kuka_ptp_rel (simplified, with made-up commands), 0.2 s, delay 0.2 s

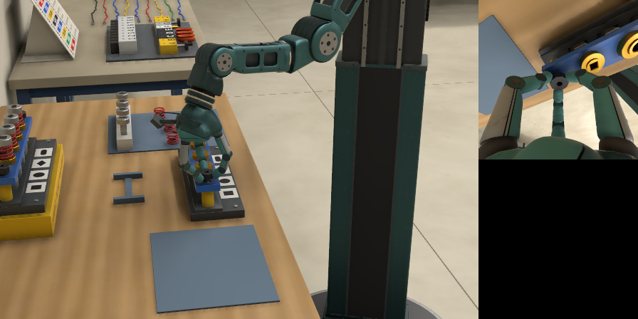R joints 43 30 68 6 -66 170, 448 -334 947, -12 9 -99, -82 55 15, 25, tips 0 -20 152, 20 11 152, -18 10 150. Torso joints 832. Base. Camera 1895 69 1627, -89 -20 -40, -22 98 -1

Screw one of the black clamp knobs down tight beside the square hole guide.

PTP_REL {A1 0.45, A2 0.64, A3 -1.17, A4 4.56, A5 -0.95, A6 -9.22}
GRIP(26.8)
SET_thumb({thumb_x 0.0, thumb_y -9.0, thumb_z 3.0})
SET_index({index_x 9.2, index_y 8.1, index_z 4.2})
SET_middle({middle_x -8.2, middle_y 6.1, middle_z 3.2})
